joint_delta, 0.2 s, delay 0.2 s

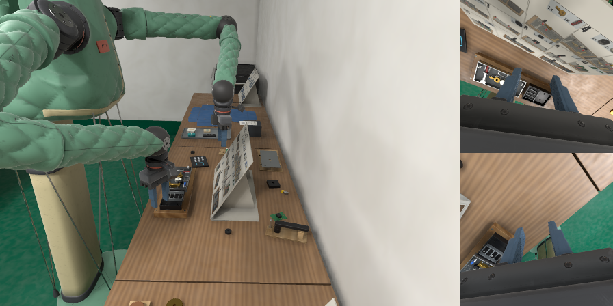R joints 40 79 -81 138 -129 72 -82, 396 -359 184, 0 0 -100, -54 -84 0, 40. L joints 91 24 -116 116 -101 67 -71, 588 -28 258, 0 0 -100, 26 -97 0, 50. Torso joints 932. Base. Camera 603 -1183 745, 1 91 -42, 100 0 3

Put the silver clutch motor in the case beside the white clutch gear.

R498493489490489491502500 L516494538390579522509500 T513 B500500500
